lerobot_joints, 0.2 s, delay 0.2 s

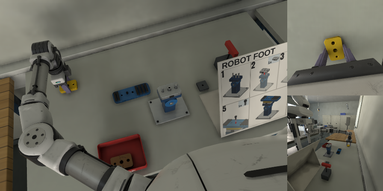R joints -35 88 95 60 -91 -85 -94, 894 61 15, 0 0 -100, 93 -36 0, 47. Torso joints 603. Base. Camera 246 33 785, 45 -23 -86, -57 -82 -8
{"j1.pos": -35.4, "j2.pos": 88.2, "j3.pos": 94.7, "j4.pos": 60.2, "j5.pos": -90.8, "j6.pos": -85.0, "j7.pos": -93.5, "grip.pos": 43, "t1.pos": 602.9, "forward.pos": 0.0, "left.pos": 0.0, "turn_left.pos": 0.0}

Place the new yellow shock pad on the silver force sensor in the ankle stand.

{"j1.pos": -35.6, "j2.pos": 89.6, "j3.pos": 93.3, "j4.pos": 60.7, "j5.pos": -91.3, "j6.pos": -86.8, "j7.pos": -93.7, "grip.pos": 34, "t1.pos": 603.0, "forward.pos": -0.1, "left.pos": -0.1, "turn_left.pos": 0.0}
